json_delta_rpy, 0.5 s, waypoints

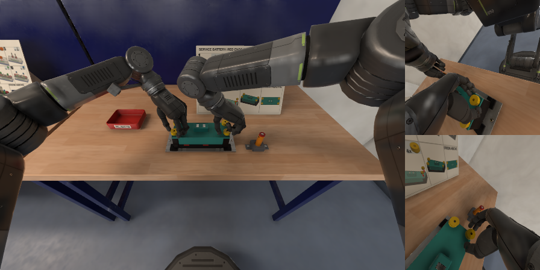R 509 -82 86, 1 1 -100, 10 -100 -1, 34, tips 15 23 124, 24 71 125, 6 72 125, -10 40 66, -21 39 60. L 509 101 86, 0 -1 -100, 53 85 -1, 34, tips 16 -22 124, 24 -71 126, 6 -71 125, -10 -41 66, -21 -39 60. Base. Head 0 36. Camera 166 2 413, 70 0 -71, 0 -100 0

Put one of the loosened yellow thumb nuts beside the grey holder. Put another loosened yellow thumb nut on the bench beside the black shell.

{"right": {"position": {"x": -0.8, "y": -0.2, "z": -0.4}, "rotation": {"roll": -0.1, "pitch": 0.4, "yaw": -27.9}, "thumb": {"thumb_x": -0.3, "thumb_y": -0.3, "thumb_z": 0.0}, "index": {"index_x": -0.2, "index_y": -0.3, "index_z": 0.0}, "middle": {"middle_x": 0.0, "middle_y": 0.1, "middle_z": 0.0}, "ring": {"ring_x": 0.0, "ring_y": 0.1, "ring_z": -0.7}, "little": {"little_x": 0.2, "little_y": -0.1, "little_z": 0.1}}, "left": {"position": {"x": -1.2, "y": -0.7, "z": 0.0}, "rotation": {"roll": 0.3, "pitch": 0.1, "yaw": -27.9}, "thumb": {"thumb_x": -0.1, "thumb_y": 0.7, "thumb_z": 0.0}, "middle": {"middle_x": 0.8, "middle_y": -0.3, "middle_z": 0.0}, "ring": {"ring_x": -0.1, "ring_y": -0.1, "ring_z": -0.8}, "little": {"little_x": 0.2, "little_y": 0.1, "little_z": 0.1}}}
